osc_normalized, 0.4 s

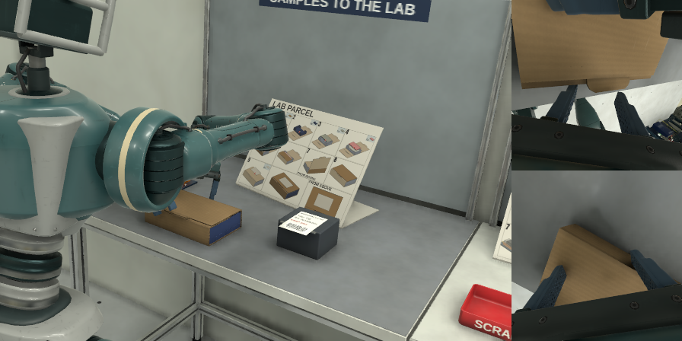R 532 -50 60, 3 19 -98, 47 -87 -16, 95. L 403 -34 69, -11 -50 -86, -24 -82 51, 55. Base. Camera -746 -704 665, 88 33 -34, 36 -93 6

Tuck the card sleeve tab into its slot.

[0.006, -0.008, 0.005, 0.014, -0.010, 0.005, -0.72, -0.002, -0.036, -0.041, 0.285, -0.030, 0.073, 0.00, 0.000, 0.000, 0.000]
